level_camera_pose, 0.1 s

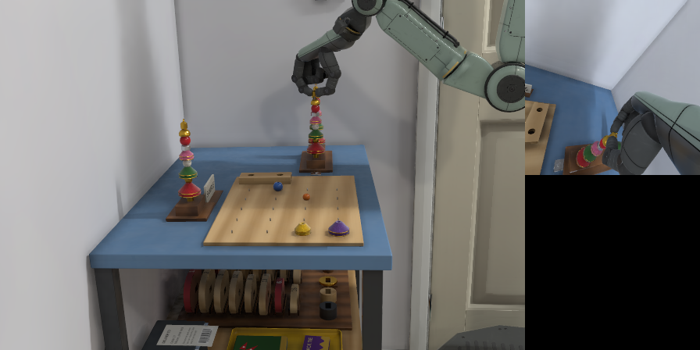R 113 221 1359, -5 100 5, -75 -7 65, 0, tips 22 41 128, 24 68 131, 8 52 82, -13 49 73. Base. Camera 1155, -1 29 96, 100 4 0
R528555590495600505425493565000t500500500i500500500m500500500r500500500 B500500500

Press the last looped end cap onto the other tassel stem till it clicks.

R528556590495600505425493565001t500502499i500498499
